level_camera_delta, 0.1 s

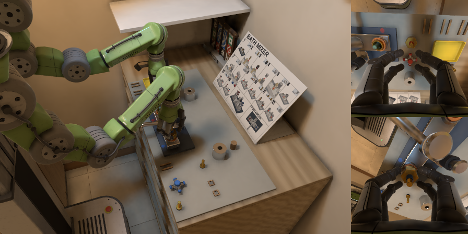R -16 794 691, 0 100 0, 59 0 81, 34, tips 18 -24 147, 18 26 146, -18 25 147, -18 -25 147. L -78 771 925, 0 100 0, -33 0 94, 23, tips 19 19 147, 18 -20 147, -18 -20 147, -18 20 147. Base. Camera 896, 0 72 69, 100 0 0

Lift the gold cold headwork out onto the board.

R499506501500502500481t500509500i500491500m500491500r500509500 L500500500500500500501t500500500i500500500m500500500r500500500 B500500500
